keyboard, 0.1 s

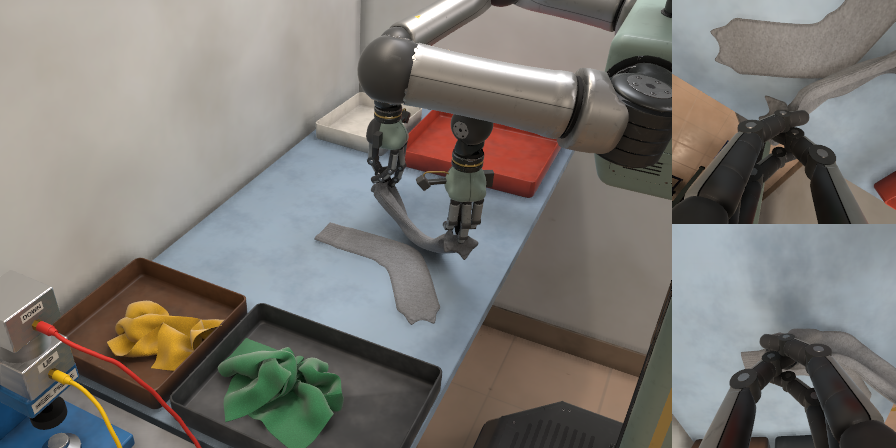R 111 807 1371, 0 100 1, 88 0 -47, 0, tips 0 5 141, 23 -15 138, 0 17 152, -23 -16 138. L 249 803 1158, 0 100 0, -7 0 100, 0, tips 0 -7 141, 23 16 138, 0 -19 152, -23 16 138. Base. Camera 933, 0 56 83, 100 0 0

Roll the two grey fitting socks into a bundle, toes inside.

R> d1 f1
